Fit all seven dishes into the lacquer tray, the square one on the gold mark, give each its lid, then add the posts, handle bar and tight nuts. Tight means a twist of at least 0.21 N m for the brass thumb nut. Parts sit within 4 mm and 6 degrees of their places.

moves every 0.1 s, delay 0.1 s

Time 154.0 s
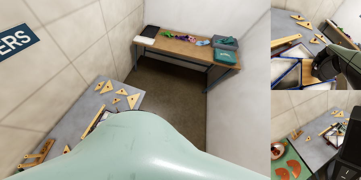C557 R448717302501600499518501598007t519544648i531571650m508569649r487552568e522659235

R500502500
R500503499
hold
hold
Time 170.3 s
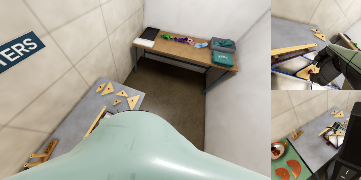C557 R433718291501600499485501599030t519532648i531581650m508581649r487549579e523659239

R496499509500502500500
R493498515500502500500
R491498521500503500500
R489496529501504500500
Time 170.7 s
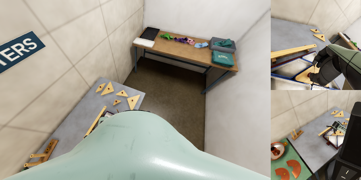C557 R432717295500600499487501599030t519532648i531581650m508581649r487549579e519660239

R488495535501505500500
R487496538501506500500
R486497540501506500500
R488498543501506500500
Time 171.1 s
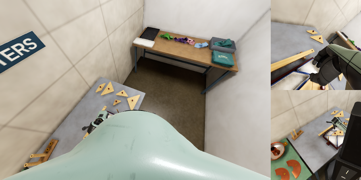C557 R426716309500600499495501600030t519532648i531581650m508581649r487549579e508661242

R492499546501506500500
R500500546501506500500
R509501545501507500500
R517501542501506500500
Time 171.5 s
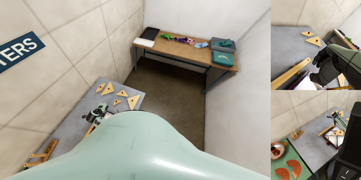C557 R424715329500600499504501600030t519532648i531581650m508581649r487549579e495662249

R522501540501505500500
R526502538501505500500
R528502536501505500500
R528504534501505499500
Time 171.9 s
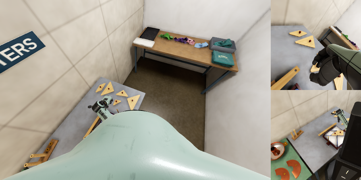C557 R432716347500600499512501599030t519532648i531581650m508581649r487549579e491661255

R525506532501505499500
R520515526501504500500
R515524519501503500500
R509526510
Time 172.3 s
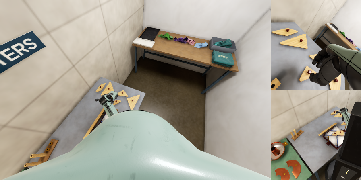C557 R443720360500600499519501598030t519532648i531581650m508581649r487549579e489660260

R503523502
R501517499
R500511499
hold
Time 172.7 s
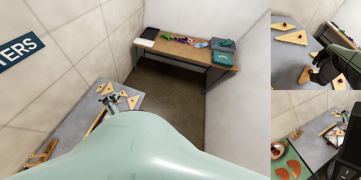C557 R445730363500600499520501598030t519532648i531581650m508581649r487549579e489660262

hold
hold
R500507499
R500513499
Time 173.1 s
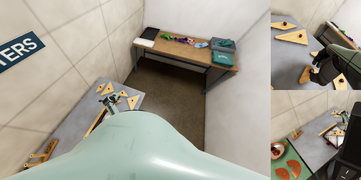C557 R445731363500600500520500598030t519532648i531581650m508581649r487549579e489660262

R501514499
R501511500
R501506500
R501502500
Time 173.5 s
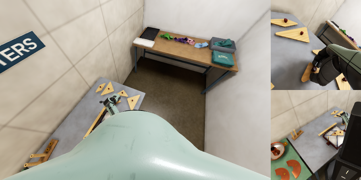C557 R446736362500600500520500598030t519532648i531581650m508581649r487549579e488660262

hold
hold
Ri500499500m500499500
Rt500503500i500496500m500496500
hold
